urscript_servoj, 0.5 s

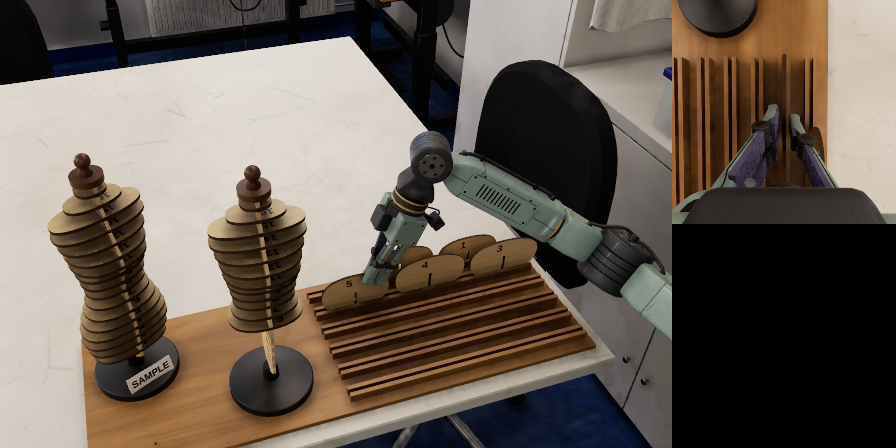R joints -38 90 -58 61 84 -98 -23, 442 649 89, -20 32 -93, 85 52 0, 12. Torso joints 617. Base. Camera -487 493 950, 76 18 -62, 23 -97 0
servoj([-0.6684, 1.5795, -1.0162, 1.0712, 1.4586, -1.7067, -0.3957])
rq_move(230)
set_torso([0.617])
set_base([0.000, 0.000, 0.0000])

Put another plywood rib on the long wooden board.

servoj([-0.6171, 1.6348, -1.0567, 1.3631, 1.3629, -1.6628, -0.2305])
set_base([0.000, 0.000, -0.0002])
